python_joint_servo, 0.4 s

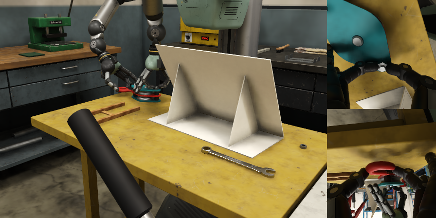R joints 79 60 -116 105 -41 26 -66, 383 -182 897, -24 64 -73, -94 -35 0, 42, tips 0 -32 144, 23 82 143, 0 28 145, -23 81 143. L joints 104 -9 -127 122 -49 -7 -160, 289 -24 914, 0 0 -100, -97 24 0, 10, tips 0 16 128, 23 -88 141, 0 -12 131, -23 -87 141. Torso joints 830. Base. Camera 864 1139 1263, -44 -84 -32, -89 46 0
right.servo_j([1.383, 1.047, -2.017, 1.836, -0.710, 0.459, -1.157])
right.gripper.move(0.042)
right.move_thumb(0.000, -0.032, 0.144)
right.move_index(0.023, 0.082, 0.143)
right.move_middle(0.000, 0.028, 0.145)
right.move_ring(-0.023, 0.081, 0.143)
left.servo_j([1.821, -0.161, -2.213, 2.128, -0.859, -0.122, -2.792])
left.gripper.move(0.010)
left.move_thumb(0.000, 0.016, 0.128)
left.move_index(0.023, -0.088, 0.141)
left.move_middle(0.000, -0.012, 0.131)
left.move_ring(-0.023, -0.087, 0.141)
torso.move(0.830)
base.move(0.000, 0.000, 0.000)

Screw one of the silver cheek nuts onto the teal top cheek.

right.servo_j([1.375, 1.042, -2.022, 1.831, -0.706, 0.453, -1.162])
right.gripper.move(0.027)
right.move_thumb(0.000, -0.017, 0.140)
right.move_middle(0.000, 0.007, 0.139)
right.move_ring(-0.023, 0.082, 0.143)
left.servo_j([1.822, -0.161, -2.212, 2.128, -0.859, -0.120, -2.793])
left.gripper.move(0.020)
left.move_thumb(0.000, 0.022, 0.128)
left.move_index(0.023, -0.090, 0.140)
left.move_middle(0.000, -0.020, 0.130)
left.move_ring(-0.023, -0.088, 0.140)
